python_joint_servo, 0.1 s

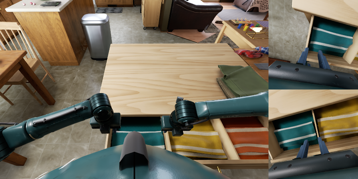R joints 73 44 -112 119 -129 67 87, 360 -160 870, 17 0 -98, 0 -100 0, 33. L joints 39 33 -69 112 46 -94 69, 357 109 871, 4 0 -100, 1 -100 0, 33. Torso joints 495. Base. Head 0 48. Camera 108 0 1421, 67 0 -74, 0 -100 0
right.servo_j([1.282, 0.770, -1.952, 2.081, -2.255, 1.171, 1.518])
right.gripper.move(0.033)
left.servo_j([0.682, 0.578, -1.196, 1.950, 0.807, -1.645, 1.204])
left.gripper.move(0.033)
torso.move(0.495)
base.move(0.000, 0.000, 0.000)
head.move(0.001, 0.837)

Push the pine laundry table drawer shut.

right.servo_j([1.299, 0.792, -1.945, 2.112, -2.240, 1.187, 1.512])
left.servo_j([0.689, 0.587, -1.185, 1.978, 0.823, -1.670, 1.213])
head.move(0.002, 0.837)
